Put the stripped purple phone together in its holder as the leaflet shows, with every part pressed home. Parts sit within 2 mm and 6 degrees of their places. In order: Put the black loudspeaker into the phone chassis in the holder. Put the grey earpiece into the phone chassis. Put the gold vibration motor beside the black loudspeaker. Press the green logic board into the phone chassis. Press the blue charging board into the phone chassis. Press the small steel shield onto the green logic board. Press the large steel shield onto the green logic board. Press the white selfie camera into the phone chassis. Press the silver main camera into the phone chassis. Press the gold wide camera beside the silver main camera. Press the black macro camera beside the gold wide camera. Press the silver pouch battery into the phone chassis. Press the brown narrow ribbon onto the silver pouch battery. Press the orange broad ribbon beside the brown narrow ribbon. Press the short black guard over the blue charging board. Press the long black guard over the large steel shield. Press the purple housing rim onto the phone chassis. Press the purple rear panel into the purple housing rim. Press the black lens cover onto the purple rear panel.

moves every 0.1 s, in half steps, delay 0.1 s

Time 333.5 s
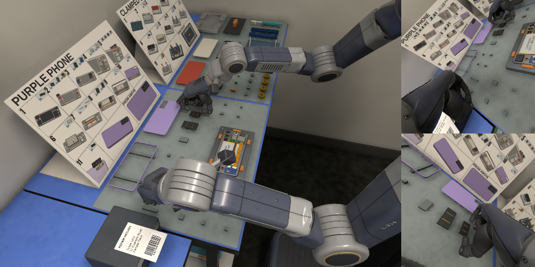C546 R496658428501600500405501530024t516520607i516574608m506543574r490540566l478539560e595623439 L482644334500600500563500423000t518460606i519449607m507456564r490457557l478459552e562631308

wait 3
R500500500
R500502500
R501504498
R501506498502500501500
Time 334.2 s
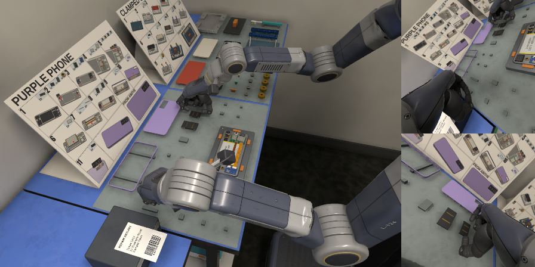C546 R495658428501600500405501530024t516520607i516574608m506543574r490540566l478539560e595623439 L482644334500600500564500423000t518460606i519449607m507456564r490457557l478459552e562631308

R501506498
R501506498499500502500
R501506498499500502500
R501504498
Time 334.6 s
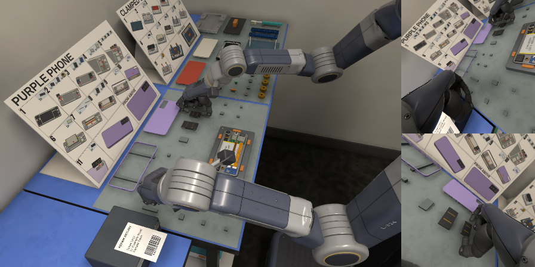C546 R495660427500600500405500530024t516520607i516574608m506543574r490540566l478539560e595623439 L482644334500600500564500423000t518460606i519449607m507456564r490457557l478459552e562631308

R501502498
hold
hold
Rt501505500i501496500
R504498500499498502500i501495500
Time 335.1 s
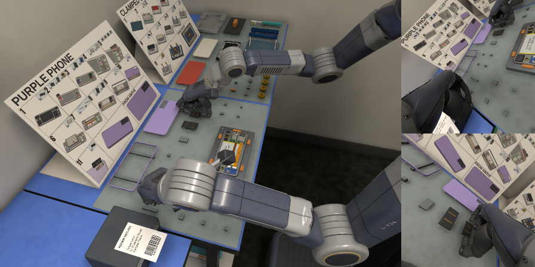C546 R495661427500600500405500530024t516520607i516574608m506543574r490540566l478539560e595623438 L482644334500600500564500423000t518460606i519449607m507456564r490457557l478459552e562631308

Ri501495500
Rt500503500i500495500
Rt499498499i500499499
Rt499500498i500497498m500500498r500500499l500501499
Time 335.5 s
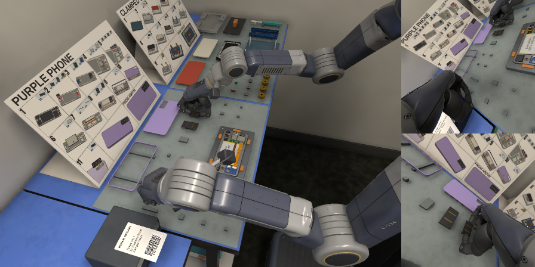C546 R495660427499600500404499530018t517524607i517569608m506543574r490540566l478539560e596623438 L482644334500600500564500423000t518460606i519449607m507456564r490457557l478459552e562631308

Rt500502498i501497498m500500497r500500497l501500497
Rt500504499i500496499m500500497l501501497
Rm500500497r500500497
Rt500503499m500500497r500500497l500500498
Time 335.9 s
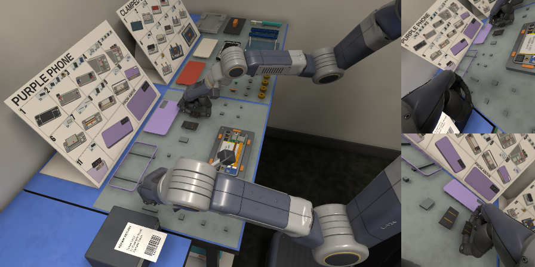C546 R495661427500600500404500530018t517523606i517569607m506543571r490540563l479539557e596623438 L482644334500600500564500423000t518460606i519449607m507456564r490457557l478459552e562631308

Rm500500497l500500498
R500494500m500500497r500500497l500500498
R500490500
R503484499i501495499m500500497r500501498l500501498
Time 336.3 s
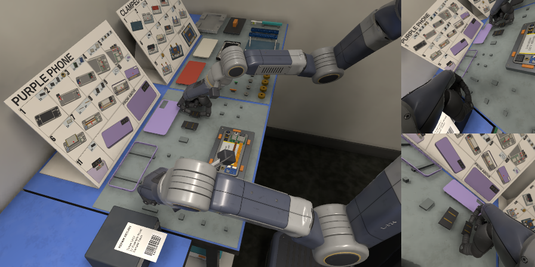C546 R495660427500600500404500530018t517524607i517569608m506544568r490540560l479540555e596623438 L482644334500600500564500423000t518460606i519449607m507456564r490457557l478459552e562631308

R505480498
R507476488
R510476478m500501499r500501499l500501499
R514478469
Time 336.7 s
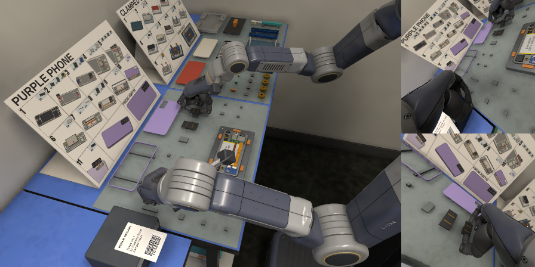C546 R496656425499600500404499530018t517524607i517569608m506544565r490541559l479541553e595623439 L482644334500600500564500423000t518460606i519449607m507456564r490457557l478459552e562631308

R518484462
R520490456
R520496452500502500500e497504490
R519498447
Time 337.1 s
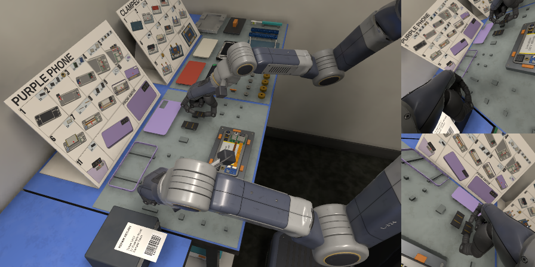C546 R500653417499600500405499530018t517524607i517569608m506544565r490541558l478541552e596624437 L482644334500600500564500423000t518460606i519449607m507456564r490457557l478459552e562631308

R521498444
R524498441
R525496437
R526498435
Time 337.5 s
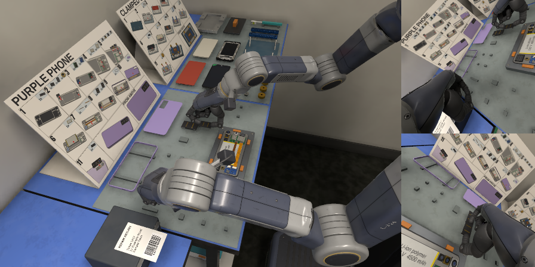C546 R504652404499600500405499530018t517524607i517569608m506544565r490541558l478541552e596626433 L482644334500600500564500423000t518460606i519449607m507456564r490457557l478459552e562631308

R527498433
R529498434
R527500438e484500486
R525498439 L502498501
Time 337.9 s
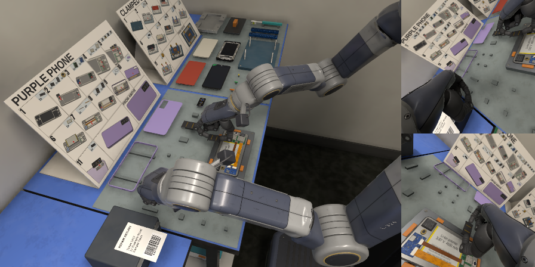C546 R510652389499600500405499530018t517524607i517569608m506544565r490541558l478541552e595627428 L482644334500600500564500423000t518460606i519449607m507456564r490457557l478459552e562631308

R524496441500502500500
R525498445
R523500449
R522506453
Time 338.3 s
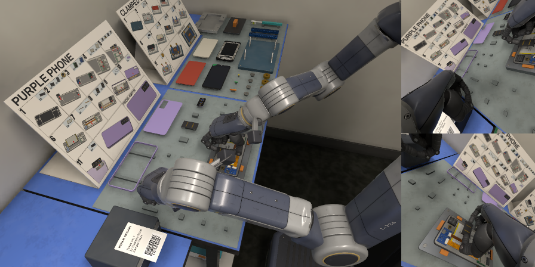C546 R515652377499600500405499531018t517524607i517569608m506544565r490541558l478541552e591627424 L482644334500600500564500423000t518460606i519449607m507456564r490457557l478459552e562632308

R518510458
R516514463
R516514469
R511508483
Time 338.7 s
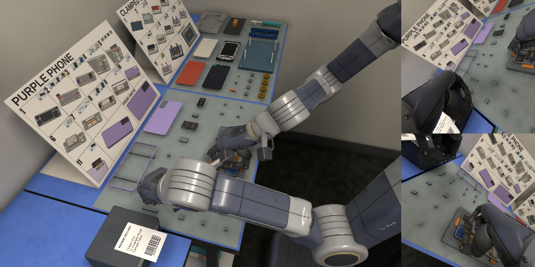C546 R519655367499600500405499531018t517524607i517569608m506544565r490541558l478541552e589628420 L482644334500600500564500423000t518460606i519449607m507456564r490457557l478459552e562632308

hold
hold
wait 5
R501500503
R501502503
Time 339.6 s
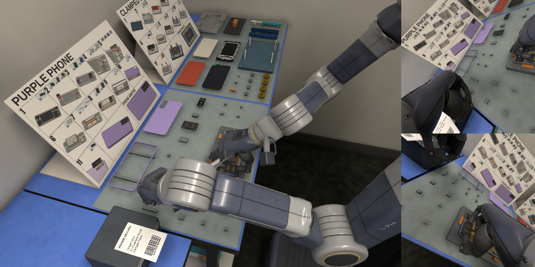C546 R519655366500600500405500531018t517524607i517569608m506544565r490541558l478541552e589628419 L482644334500600500564500423000t518460606i519449607m507456564r490457557l478459552e562632308

R502504501
R502504501
R502502501501500498500
R502502501
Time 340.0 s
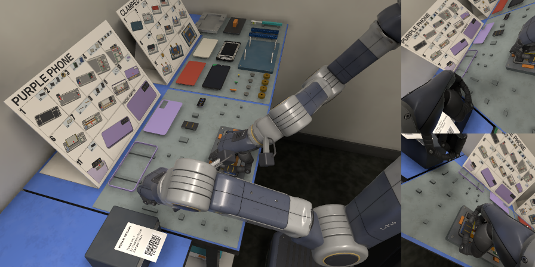C546 R519656366500600500405500531018t517524607i517569608m506544565r490541558l478541552e590628419 L482644334500600500564500423000t518460606i519449607m507456564r490457557l478459552e562632308

hold
hold
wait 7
R503500499t499502500i500496498r500501499
Rt500501500i500499499r500501500
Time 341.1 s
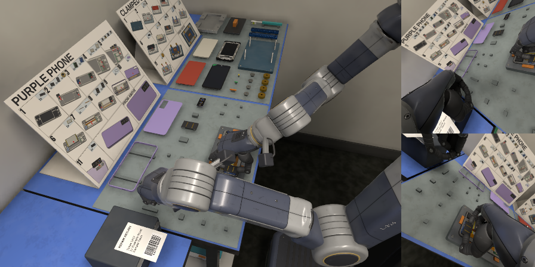C546 R519656366500600500405500531018t517524607i517569608m506544565r490541558l478541552e589628419 L482644334500600500564500423000t518460606i519449607m507456564r490457557l478459552e562632308

Rt500499500i500501500r500499500
Rt500498499i500503500r500499500
Rt500496500i500504500
R502500501i500504500r500500501
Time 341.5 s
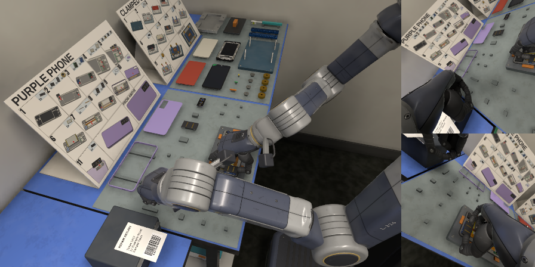C546 R520657366501600500405500531020t517522606i517571608m506544565r490541558l478541552e589628419 L482644334500600500564500423000t518460606i519449607m507456564r490457557l478459552e562632308

Rt500499500m500499505r500499504l500499503
Rl500498504
Rm500499505r500500503
Ri499502501m500500502r500500502l500500502
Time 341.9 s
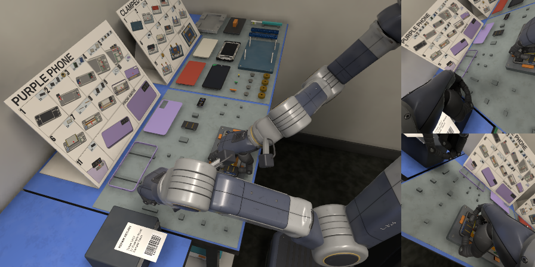C546 R520657366501600500405500531023t517520607i517573607m506543569r491540561l478540555e589628419 L482644334500600500564500423000t518460606i519449607m507456564r490457557l478459552e562632308

hold
R500494500
R500492500
R501490503i499503500
R501490503
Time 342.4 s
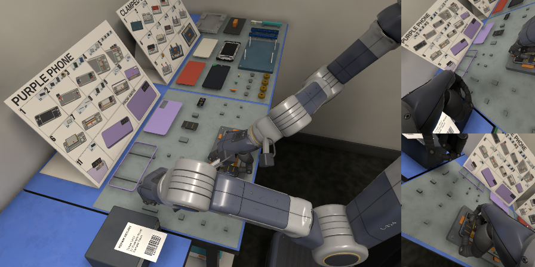C546 R519656366500600500405500531023t517520607i517573608m506543570r491540563l478540557e589628419 L482644334500600500564500423000t518460606i519449607m507456564r490457557l478459552e562632308

hold
hold
hold
hold
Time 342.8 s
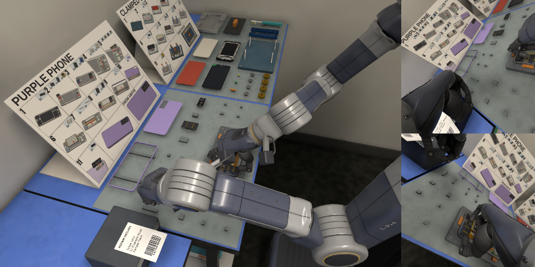C546 R519655366500600500405500531024t517520607i516575608m506543570r491540563l478540557e589627419 L482644334500600500564500423000t518460606i519449607m507456564r490457557l478459552e562632308

hold
R503500499i500500501
hold
hold
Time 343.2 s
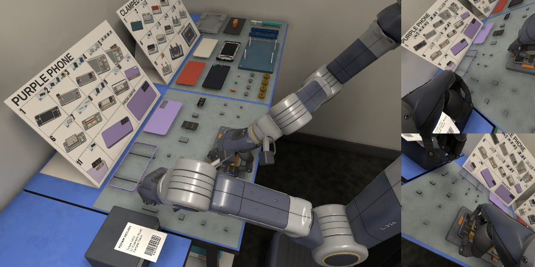C546 R519655366500600500405500531024t517520606i516575608m506543570r491540563l478540557e589627419 L482644334500600500564500423000t518460606i519449607m507456564r490457557l478459552e562632308

R502500501
Ri500500499
hold
Rt500501500i500499499m500500504r499500503l501499503
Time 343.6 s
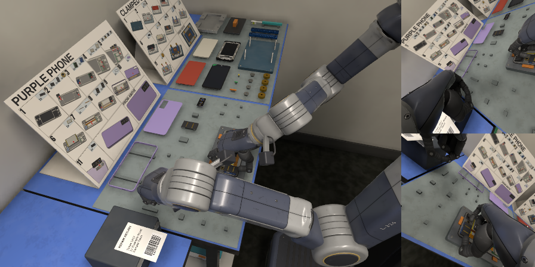C546 R519655366500600500405500531024t517520606i516574608m506543570r491540563l478540557e589627419 L482644334500600500564500423000t518460606i519449607m507456564r490457557l478459552e562632308

Rt500503499i501497499m500500503l501499502
Rt500502500i500497500m500500503r500500503l500499502
R502500501t500502500r500500501
Rl500500501
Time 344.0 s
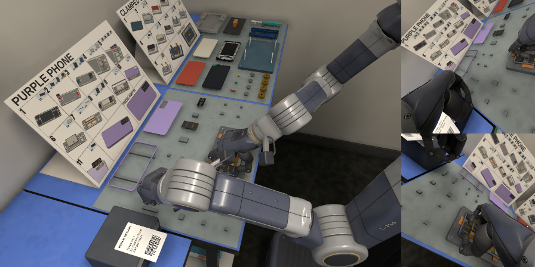C546 R519655366501600500405500531020t517522606i517571607m506543574r490540566l478539559e589627419 L482644334500600500564500423000t518460606i519449607m507456564r490457557l478459552e562632308

Ri500498500l501500500
Rt500502500i500497500
Rt500501500i500498500
R504500500t500503499i500496499m500500497r500500497l500500498
Rt500499500i500499500m500501500r500501500l500500501
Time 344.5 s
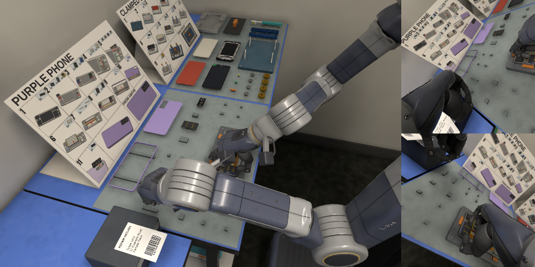C546 R519655366501600500405500531017t517524606i517569607m506543574r490540566l479539559e589627419 L482644334500600500564500423000t518460606i519449607m507456564r490457557l478459552e562632308

Rt500502499i500497499m500500499r500500499l500500499
Rt500502501i500497501m500500502r500500502l500500501
Rt500504501
Rt500500501i500499500r500500501
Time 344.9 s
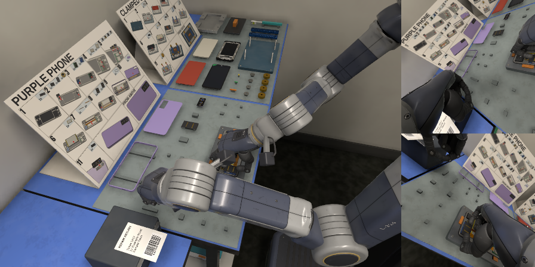C546 R520655366501600500405500531013t517527606i517565608m506543573r490540566l479539559e589628419 L482644334500600500564500423000t518460606i519449607m507456564r490457557l478459552e562632308

Rt501503499i501497499m500500498r500500498l500500499
Rt501503500i501496500m500500501r500501500l500500501
Rt500504500i500496501m500500501r500500501l500500501
Rt500504500i500496500r500500501
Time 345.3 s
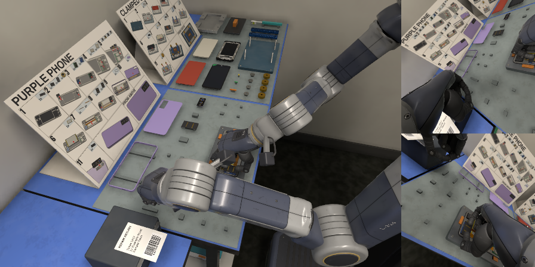C546 R520655366501600500405500531008t518530606i518562608m506543574r490540565l478539559e589628419 L482644334500600500564500423000t518460606i519449607m507456564r490457557l478459552e562632308

Ri500497500
Rt500503500
Rt500503500
Rt500500499i500497499m500500499r500500499l501500499
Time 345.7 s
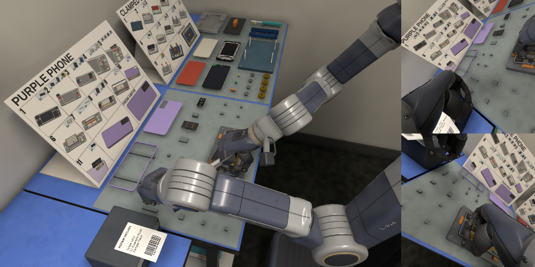C546 R520655366501600500405500531002t517534606i518559608m506543574r490540566l478539560e589628419 L482644334500600500564500423000t518460606i519449607m507456564r490457557l478459552e562632308

Rt500501500i500499500m500501500r499500500l501500500
Rt500500499i500498499m500500499r500500499l500500499
Rt500501500i500501500m500500501r500500501l500500501
Rl500500501
Rl501500500
hold
Rl500500499
Rt500502499i500498499m500500499r500500499l500500499
R504498501t500503500i500498500l499500500
Rt500501500i500499500l501500500
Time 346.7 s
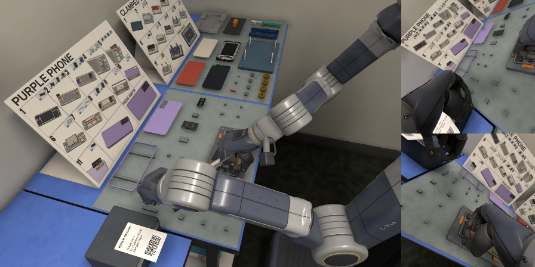C546 R520655366501600500405500531000t517536606i518558607m507543574r490540566l479539559e589628419 L482644334500600500564500423000t518460606i519449607m507456564r490457557l478459552e562632308

R505500504t500501501i500498501l500500501
Rt500502501i500496501m500500501
R504500501t500503500i500495500
Rt500504500i501495499
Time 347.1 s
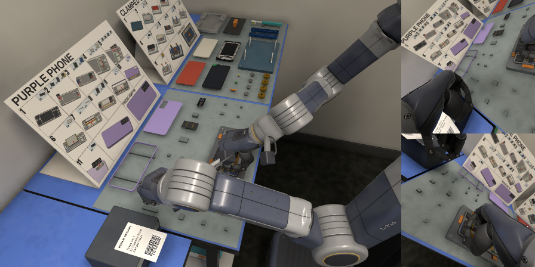C546 R520655367500600500405500531000t517538606i519555608m507543574r490540566l478539560e590628419 L482644334500600500564500423000t518460606i519449607m507456564r490457557l478459552e562632308

Rt500504500
Rt500501500i500499500
Rt500502498i500497498m500500499l501500499
Rt501503497i501495497m500500497r500500497l501500497
R502504501
R502508501m500500497r500500497l501500497
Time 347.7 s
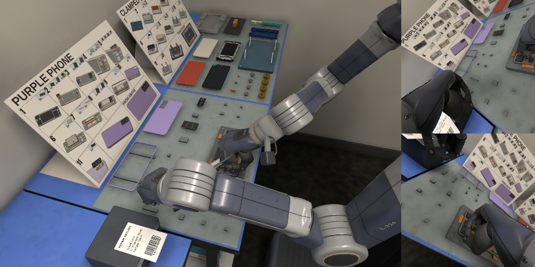C546 R520655366500600500405500531000t517540606i519552608m507543573r490540564l479539558e590628419 L482644334500600500564500423000t518460606i519449607m507456564r490457557l478459552e562632308

R504510501m500500497r500500497l501500497
R504512500m500500497r500500497
R504512500m500500497r500500497l500500498
Rm500500497l500501498
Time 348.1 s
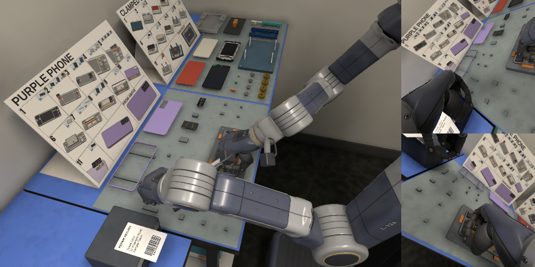C546 R520656367500600500405499531000t518540605i520551606m507543569r490540561l479539555e591628419 L482644334500600500564500423000t518460606i519449607m507456564r490457557l478459552e562631308

Rm500500497r500501498
hold
Rm500501498l500501499
Rr500501499
hold
Rr499501499
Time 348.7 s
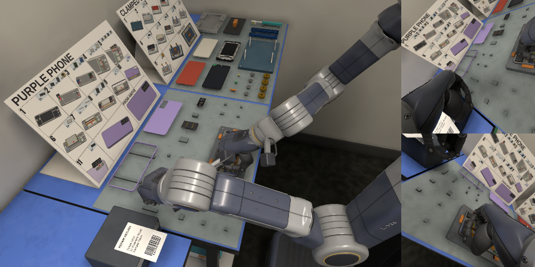C546 R520657367499600500405499531000t518540605i520551606m507544565r490542558l479541552e591628419 L482644334500600500564500423000t518460606i519449607m507456564r490457557l478459552e562631308

Rr499501499
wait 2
R505504498499498497500
R505498498
R504496500t500504499
R502492501501498498500
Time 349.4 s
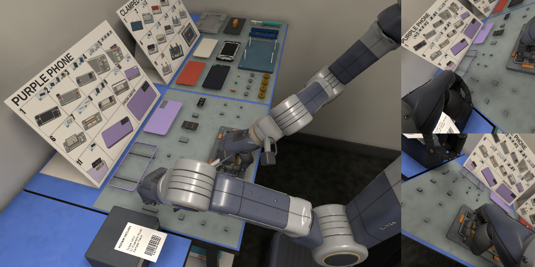C546 R520656366500600499405501531000t518540606i520551607m507544565r490542557l478541552e591629419 L482644334500600500564500423000t518460606i519449607m507456564r490457557l478459552e562632308

R495490502
R485492505
R480496508
R480498508
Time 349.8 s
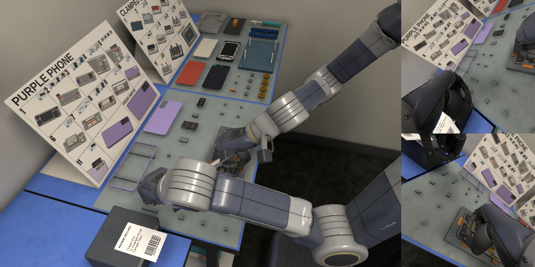C546 R518655367501600500405501530000t517540606i520551607m507544565r490542557l478541552e589628419 L482644334500600500564500423000t518460606i519449607m507456564r490457557l478459552e562632308

R480498508
R480500508
R482500508
R487502506
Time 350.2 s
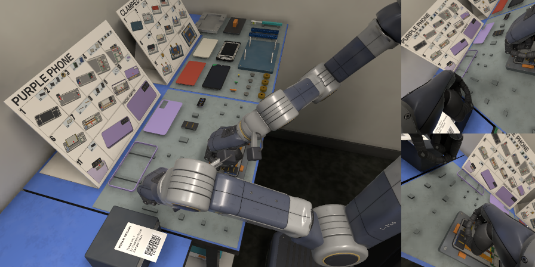C546 R513655369501600500405501530000t517540606i520551607m507544565r490542557l478541552e586626419 L482644334500600500564500423000t518460606i519449607m507456564r490457557l478459552e562632308

R492504504
R497506501
hold
hold
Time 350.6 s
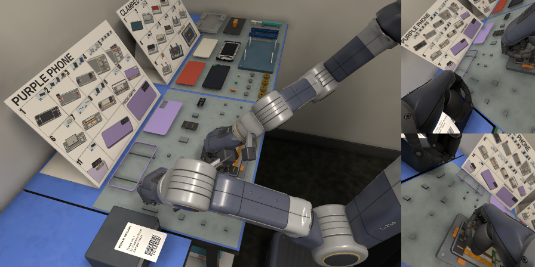C546 R511656369501600500405501530000t517540606i520551607m507544565r490542557l478541552e586626420 L482644334500600500564500423000t518460606i519449607m507456564r490457557l478459552e562632308

hold
R504500501
R504504501
R502506501
R502508501
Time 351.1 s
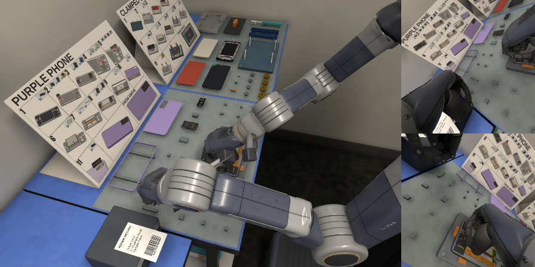C546 R511657369501600500405501530000t517540606i520551607m507544565r490542557l478541552e586626420 L482644334500600500564500423000t518460606i519449607m507456564r490457557l478459552e562632308

R502508501
hold
hold
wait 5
R502492501
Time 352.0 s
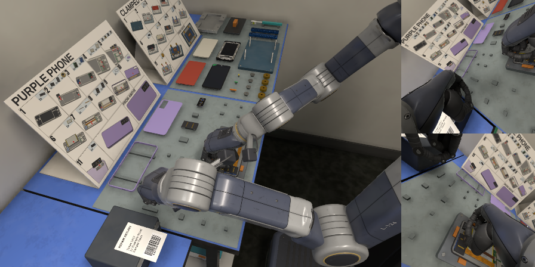C546 R511657369500600500405501530000t517540606i520551606m507544565r490542557l478541552e586626420 L482644334500600500564500423000t518460606i519449607m507456564r490457557l478459552e562631308

R499476504
R490470520
R487474536
R483482547t501502499i500499499m500500502r500500502l500500501
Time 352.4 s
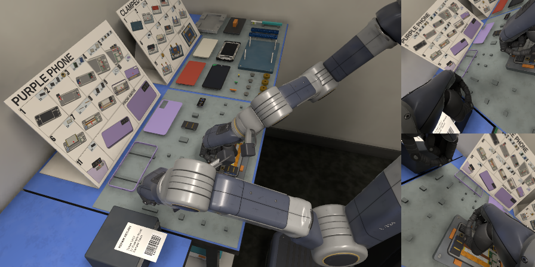C546 R510653371501600500405501530000t517540606i520551607m507544565r490542557l478541552e585625420 L482644334500600500564500423000t518460606i519449607m507456564r490457557l478459552e562632308

R481492553t500499500i499503500m500500506l500500503
R480498559t500492502i498510501r500500505l500499503
R479498563t500496500i499505500m499501505r500499504l501498506
R476496564t500490501i498511500m499500502e506492525
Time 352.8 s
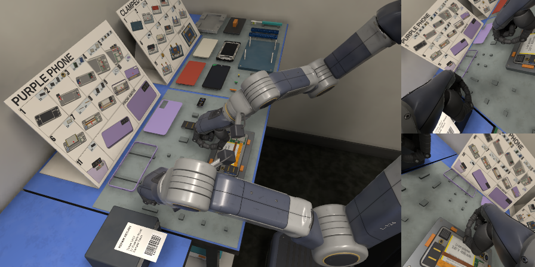C546 R505651383501600500405501530000t517538606i519555608m507544570r490542560l478541555e586625424 L482644334500600500564500423000t518460606i519449607m507456564r490457557l478459552e562632308

R472498564t500497499i499504500m500500502r500500502l501499503
R472502564t500490501i499511500m500500502r500500502l500500501
R475504563t500496500i500503500m500500502r500500502
R476508559t499489500i499510500
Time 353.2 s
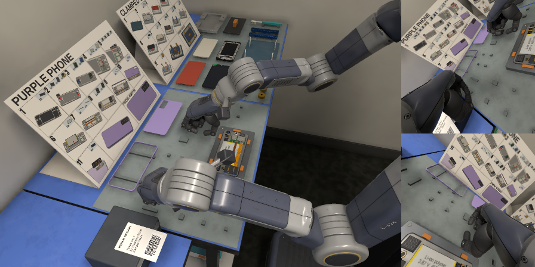C546 R499651397501600500405501530009t517530607i518564608m506544572r490541564l479539559e588623429 L482644334500600500564500423000t518460606i519449607m507456564r490457557l478459552e562631308

R477510557t500496499i500503500m500499501r500499501
R480512548t498490500i499510499r500499501
R484514539i499507500
R488520532t499494501i499506500
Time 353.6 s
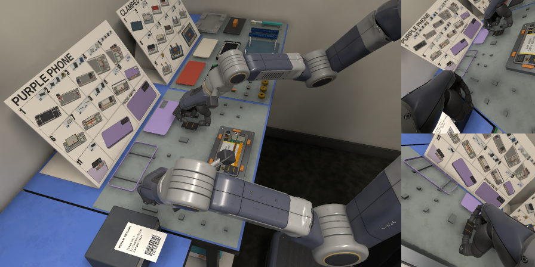C546 R494653409502600500405502530022t517521607i517572608m506544574r490540565l479539559e588622433 L482644334500600500564500423000t518460606i519449607m507456564r490457557l478459552e562631308

R493524525t500498500
R498516512
hold
hold
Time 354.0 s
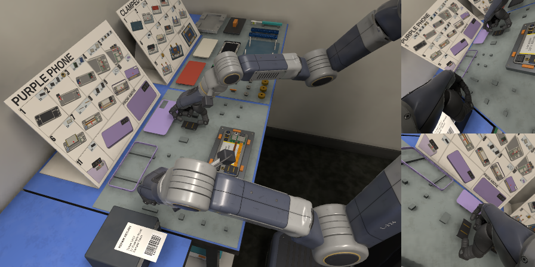C546 R491658414501600500405501530030t516516607i516578608m506544574r490540566l479539559e589622433 L482644334500600500564500423000t518460606i519449607m507456564r490457557l478459552e562631308

hold
hold
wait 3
R501498496501502503500t499497503i499502503
R502498494
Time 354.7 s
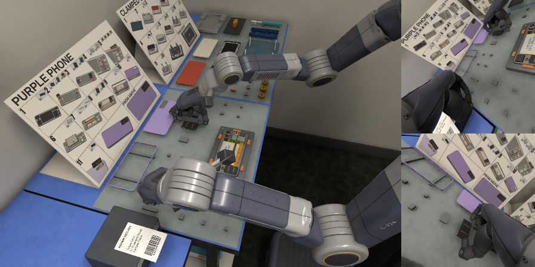C546 R491658414501600500405501530030t516516607i516578608m506543574r490540566l479539559e589622433 L482644334500600500564500423000t518460606i519449607m507456564r490457557l478459552e562631308

R502500494499500502500t500498502
hold
R502498501
hold
hold
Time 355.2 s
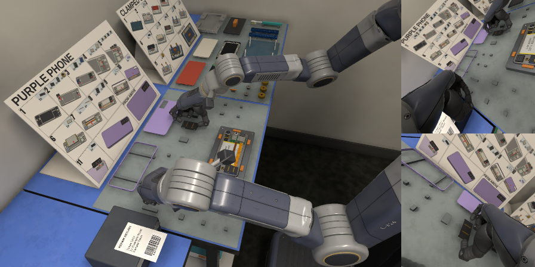C546 R491658413500600500405500531034t515513610i515580611m506543574r490540566l479539559e589623433 L482644334500600500564500423000t518460606i519449607m507456564r490457557l478459552e562631308

R502502501
R502506501e498498506
R502508501
R502508501
R502508501
